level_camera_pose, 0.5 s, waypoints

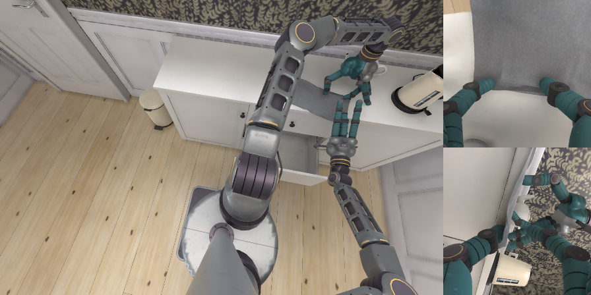R 652 849 503, 26 -1 96, -32 -94 8, 36, tips 0 -34 232, 37 159 211, 0 31 235, -37 160 211. L 665 843 672, -2 100 -9, -96 0 29, 85, tips 0 58 232, 37 -161 210, 0 -55 235, -37 -164 206. Camera 1732, 0 93 37, 100 0 0
R663712376526499596468406508036t500500500i500500500m500500500r500500500 L666711418498600491404500529085t500500500i500500500m500500500r500500500

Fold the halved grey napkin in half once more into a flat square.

R664714376526499596468406508019t500509500i500505496m500491500r500504496 L666711418498600491404501529087i500495496m500499501r500500501
